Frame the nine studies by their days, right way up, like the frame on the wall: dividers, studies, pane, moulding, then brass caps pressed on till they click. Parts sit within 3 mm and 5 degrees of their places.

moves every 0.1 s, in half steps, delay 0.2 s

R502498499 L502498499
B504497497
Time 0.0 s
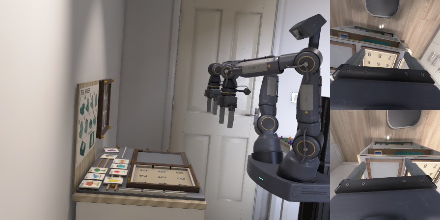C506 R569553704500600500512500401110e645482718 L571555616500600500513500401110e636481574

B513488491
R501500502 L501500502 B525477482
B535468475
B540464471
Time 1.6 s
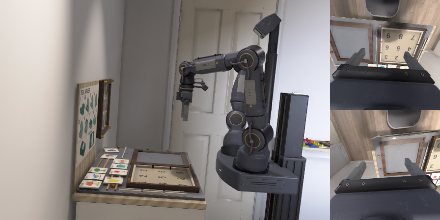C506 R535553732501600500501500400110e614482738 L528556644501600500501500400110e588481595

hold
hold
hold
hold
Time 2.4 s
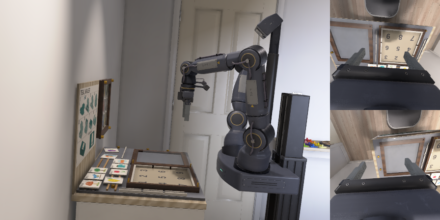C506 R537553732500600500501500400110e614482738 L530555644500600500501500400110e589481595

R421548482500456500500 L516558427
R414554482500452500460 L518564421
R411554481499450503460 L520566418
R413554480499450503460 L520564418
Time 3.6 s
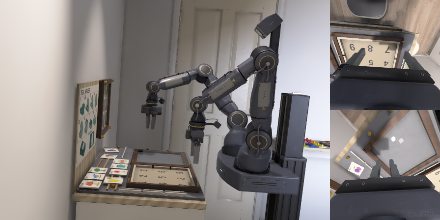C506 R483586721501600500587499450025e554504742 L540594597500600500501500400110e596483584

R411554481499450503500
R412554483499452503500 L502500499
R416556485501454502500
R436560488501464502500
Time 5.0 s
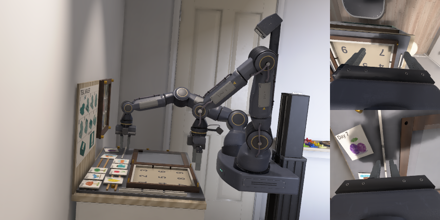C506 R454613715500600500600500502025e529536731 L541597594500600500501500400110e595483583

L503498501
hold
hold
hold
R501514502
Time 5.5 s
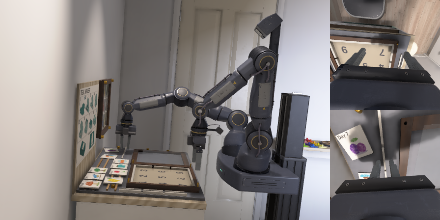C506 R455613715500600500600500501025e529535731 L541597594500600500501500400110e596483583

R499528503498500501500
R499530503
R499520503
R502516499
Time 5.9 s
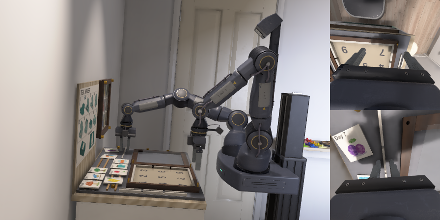C506 R454617715500600500600500501025e528537731 L541597594500600500501500400110e596483583

R502514499
hold
hold
R503498501
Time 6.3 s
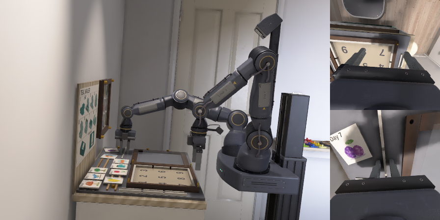C506 R454621715500600500600500501025e528540731 L541597594500600500501500400110e596483583

hold
R502498499500500500494
R502498499
R502498499500498500494
hold
R503498501500500500494
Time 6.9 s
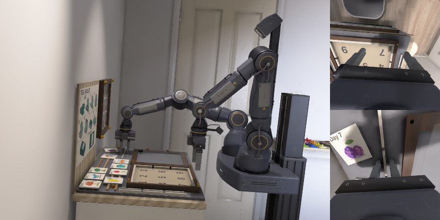C506 R454621715500600500600500502021e528540731 L541597594500600500501500400110e596483583

hold
R503498501500500500494
hold
R502498499500500500494
R502498499500500500496
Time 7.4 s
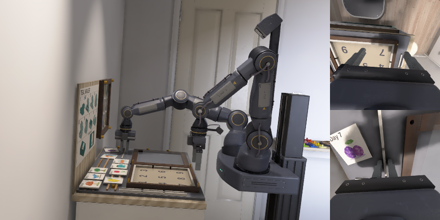C506 R454621715500600500600500502013e528540731 L541597594500600500501500400110e596483583

R502498499500500500497
R503498501500500500497
hold
hold
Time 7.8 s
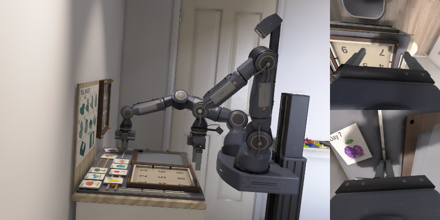C506 R454621715500600500600500502006e528540731 L541597594500600500501500400110e596483583

R501496502500500500504
R502484499
R502468499e505492504
R502452499
R503446498
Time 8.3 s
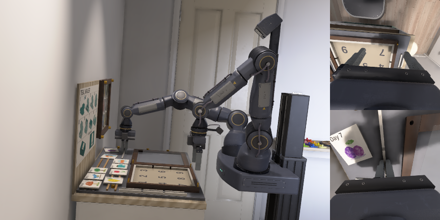C506 R454620715501600500600499502005e528539731 L541597594500600500501500400110e596483583

R511444478
R521448456
R533468429
R541488406
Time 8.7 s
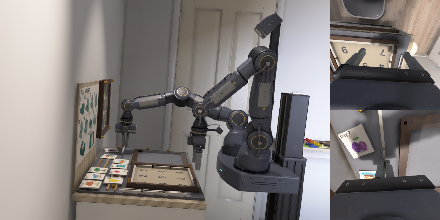C506 R455608712500600500600500502005e530532731 L541597594500600500501500400110e595483583

R545498397
R547498396
R547498396
R549500395
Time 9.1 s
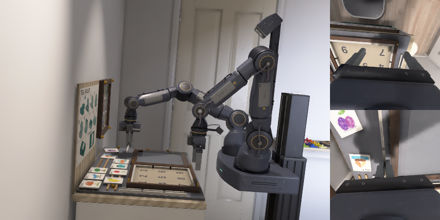C506 R462605696500600500600500502005e531526726 L541597594500600500501500400110e595483583

R547500396
R547500396e499496453
R545500397e498500451
R545500397e499502445
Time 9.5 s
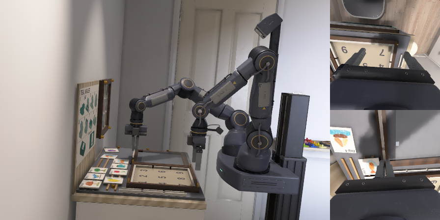C506 R473605671500600500600500502005e532522715 L541597594500600500501500400110e595483583

R545498397
R546500398
R546500398
R544498399
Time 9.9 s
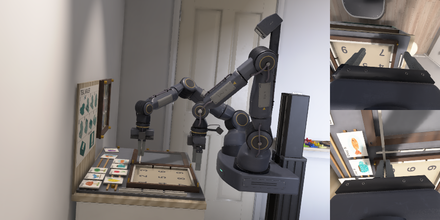C506 R482606650501600500600499502005e533522702 L541597594500600500501500400110e596483583

R545500397
R544502399
R539512414
R529524438
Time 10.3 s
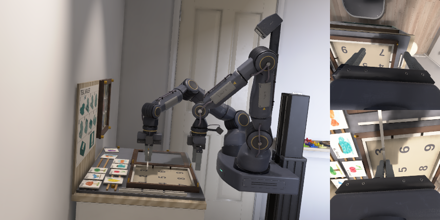C506 R490606631501600500600499502005e534523691 L541597594500600500501500400110e596483583

R517534465
R506534490
R503522501
R502508503
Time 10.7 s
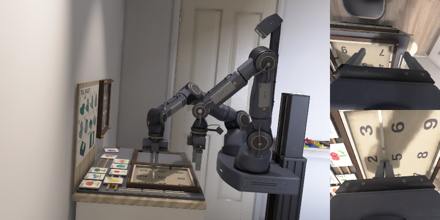C506 R497611617500600500600500502005e536528680 L541597594500600500501500400110e596483583

L503498501
hold
hold
hold
R502498503
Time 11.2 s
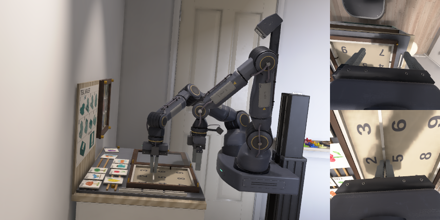C506 R497614617501600500600500502005e535529680 L541597594500600500501500400110e596483583

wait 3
R499500503
R499502503
R499504503
R501508502
R501510502
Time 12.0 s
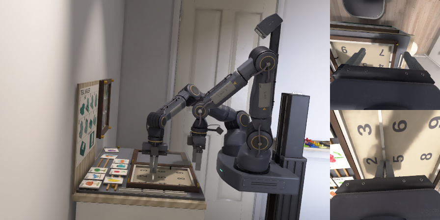C506 R496614617501600500600499502005e535529680 L541597594500600500501500400110e596483583

R501512502
R501510502
R501498502
hold
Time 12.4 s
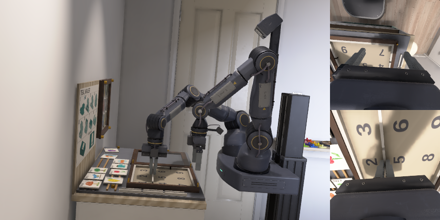C506 R496616617501600500600500502006e535530680 L541597594500600500501500400110e596483583

hold
hold
hold
hold
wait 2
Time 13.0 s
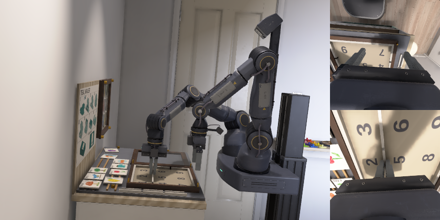C506 R496616617501600500600499502005e535530680 L541597594500600500501500400110e596483583

R501500502
hold
R505500502
hold
R504500503
hold
R499500503
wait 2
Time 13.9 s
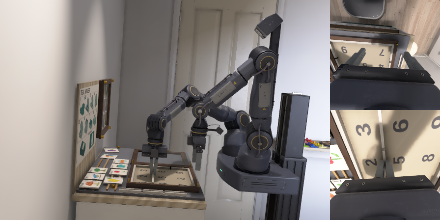C506 R496616617500600500600500502005e535530680 L541597594500600500501500400110e596483583

R501502502
R501508502
R501512502
R501512502498500501500
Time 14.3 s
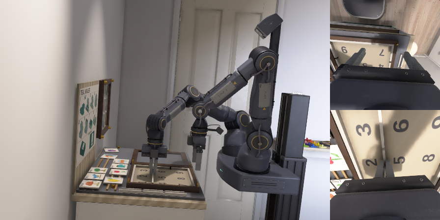C506 R496617617501600500600499502006e535531679 L541597594500600500501500400110e596483583

R501496502
hold
hold
hold
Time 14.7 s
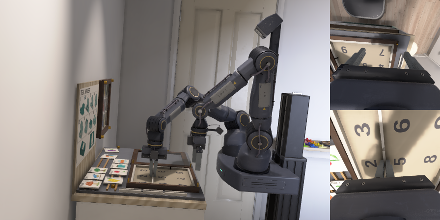C506 R496617617500600500600500502006e535531680 L541597594500600500501500400110e596483583

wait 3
R500498500
R500500500
R503500501
hold
hold
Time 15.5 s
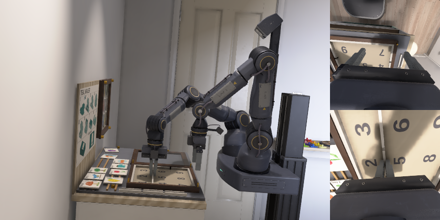C506 R496618617500600500600500502005e535531679 L541597594500600500501500400110e596483583

hold
R500500500
R498500501
hold
R501500502
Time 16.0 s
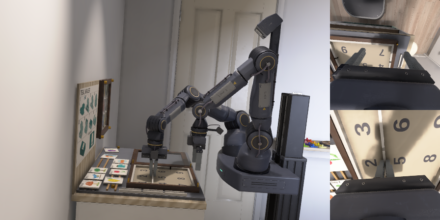C506 R496618617500600500600500502005e535531679 L541597594500600500501500400110e596483583

R501502502
R501504502
hold
hold
R501500502
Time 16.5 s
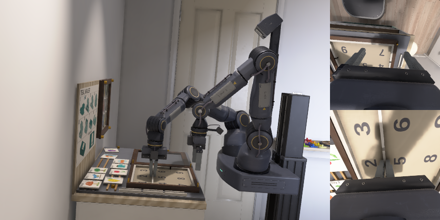C506 R496618617500600499600500502005e534531679 L541597594500600500501500400110e596483583

hold
R501500502501500502517
hold
hold
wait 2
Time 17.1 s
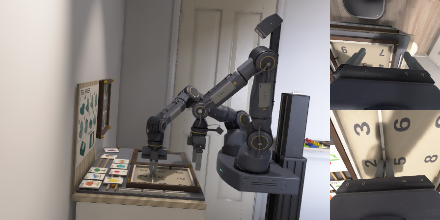C506 R496619617500600499600500502012e535531679 L541597594500600500501500400110e596483583

hold
R503492501 L496500497503500501460
R503478501 L480502488507500501460
R501462502 L459504477514500501460
R501454502 L436508465523500501500
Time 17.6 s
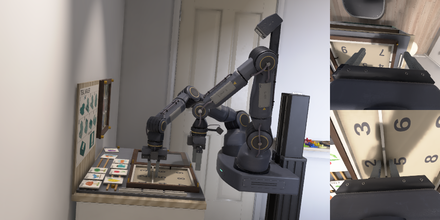C506 R496618617500600500600500502022e535530679 L540597593500600502501502400110e594483583

R502450508500502500500 L423510456528500500460
R504440523500510500500 L413512451531500501460
R506444547499520498500 L414510454531500501460
R508460576500532500500 L416508453531500501460
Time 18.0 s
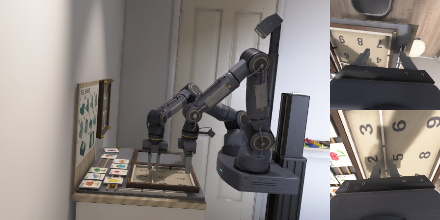C506 R496610617499600500600501501022e536527680 L528599586500599516502516401077e585486581

R510480595500540500500 L416508453531500501464
R511490602502544499500 L419510454529498502500
R509490603502546499500 L426518459526498501500
R511488602500544500500 L450534473517500502500
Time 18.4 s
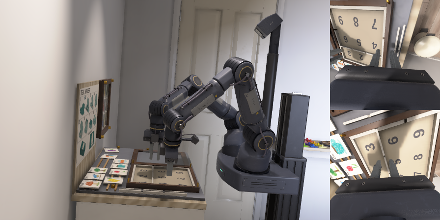C506 R497602633499600500597500477022e539513696 L508601574500592540502540408013e565501571

R512488603500544500500 L473544485510500501500
R511488606500546500500e524468567 L491542496
R511488602501544497500 L500530500
R509488603501544497500 L501516502
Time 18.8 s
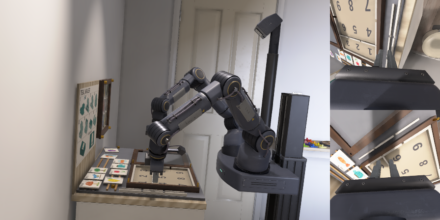C506 R499600652499600500587501450022e544506706 L499608569499587550502550413013e558511566

R509490594500540500500
R508492576500534500500
R508494551500522500500
R505496525502510499500
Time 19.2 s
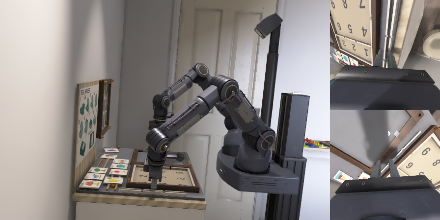C506 R500598672500600500567500426022e550500719 L499612569499586550502550414013e556513564

R502498508
hold
hold
hold
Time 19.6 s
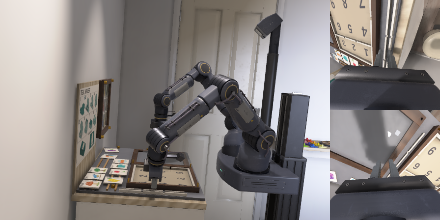C506 R501597679500600500559500419022e552498722 L499612569499587550502550413013e556513565

hold
L504496503
hold
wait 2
L501500502
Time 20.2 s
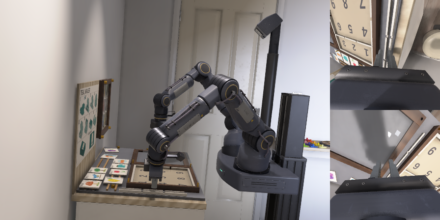C506 R501597679500600501559500419022e552498722 L499612569499587550502550413013e557513565

L501504502
L501508502
L501510502
L498510501
L498510501
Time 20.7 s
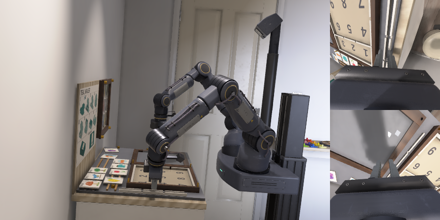C506 R501597679500600501559500419022e552498722 L499613569499587550502550413013e556513564

L501510502
L503510501
L503510501
L503510501
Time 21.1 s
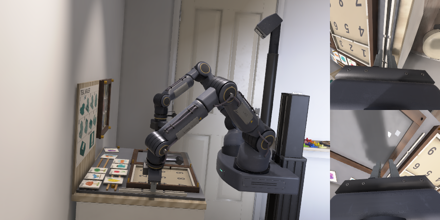C506 R501597679500600501559500419022e552498722 L498616569499587550502550413013e555515564

L501510502
L501510502
L501506502
L503502501
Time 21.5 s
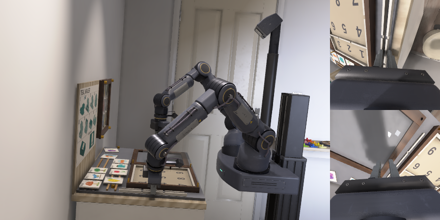C506 R501597679500600501559500419022e552498722 L498618569499587550502550413013e554517563

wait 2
L503500501
L503502501500500500496
hold
L501500502500500500496
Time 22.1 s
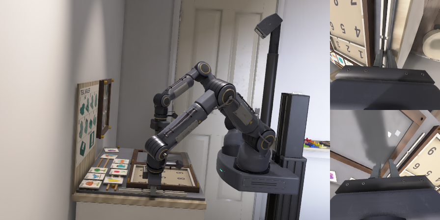C506 R501597679500600501559500419022e552498722 L498619569499587550502550413013e554517563

hold
L501498502500500500497
hold
hold
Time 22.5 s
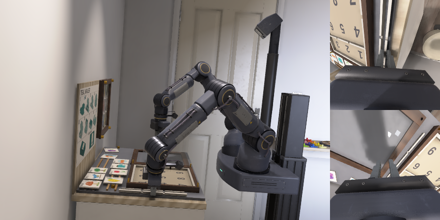C506 R501597679500600501559500419022e552498722 L498620569499586550502550414007e554518563

hold
hold
hold
L503496501
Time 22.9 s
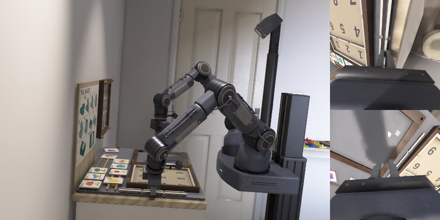C506 R501597679500600501559500419022e552498722 L498619569499586550502550414006e554518563

L503482501
L504466503500500500504
L502452503
L503446505498502501500
L507442512497512502500
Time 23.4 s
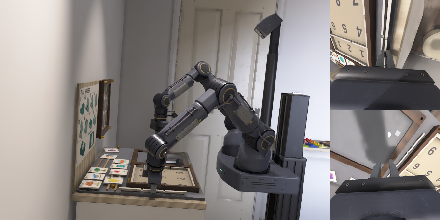C506 R501597679501600501559500419022e552498722 L498616568499586550502550414005e555516564

L516446528494524506500
L522466547490540510500
L528488562486552515500
L531500567484560516500
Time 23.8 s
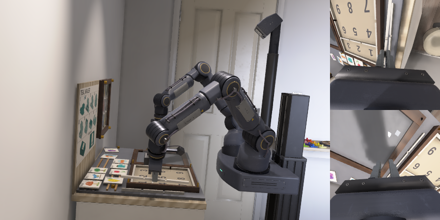C506 R501597679501600501559500419022e552498722 L500604572502588547490547412005e560507568

L532500569484562516500
L531500567484562516500
L531498567484560516500
L531498567484560516500
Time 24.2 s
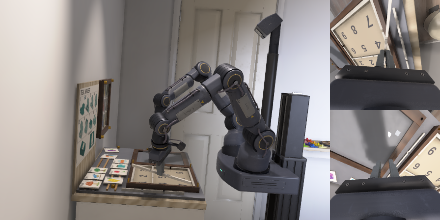C506 R501597679501600501559500419022e552498722 L505604584509593536454536419005e562502573

L530500566484560516500
L527500565484560516500
L527498565484560516500
L527498568484558516500
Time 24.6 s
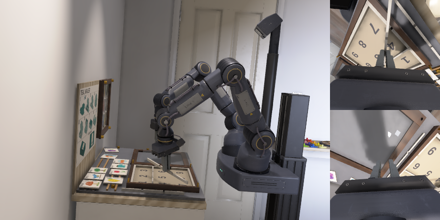C506 R501597679501600501559500419022e552498722 L511604598510597520420520444005e565496580

L526500566484558516500
L521512554486548512500
L516526541490536510500
L509534520496518505500
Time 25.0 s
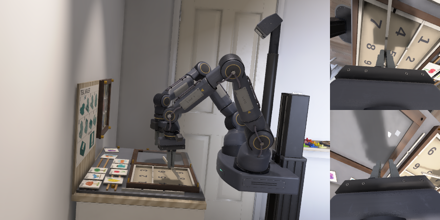C506 R501597679501600501559500419022e552498722 L516605613503600503401503486005e566492589

L504532507
L503522501
L502508499
hold
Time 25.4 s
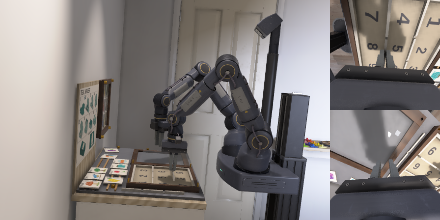C506 R501597679501600501559500419022e552498722 L518612617500600500400500498005e562494591

hold
hold
L502500499
L503504496501502502500
L503508496
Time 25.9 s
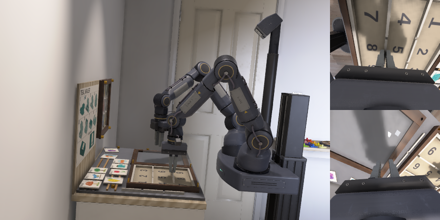C506 R501597679500600501559500419022e552498722 L518612617500600500400500497005e562494591

L502510499
L501510502
L501510502
L503510501
